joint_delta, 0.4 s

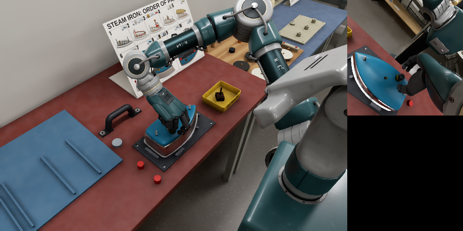R joints 125 34 -126 100 -35 97 48, 406 -127 110, 0 1 -100, -100 -4 0, 46, tips 15 15 124, 24 76 125, 6 76 125, -10 40 66, -22 39 60. Torso joints 552. Base. Camera 113 308 707, 38 -57 -72, -83 -56 0

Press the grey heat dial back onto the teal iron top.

R506461542468472584404498t500503500i500500500m500500500r500500499l500500500
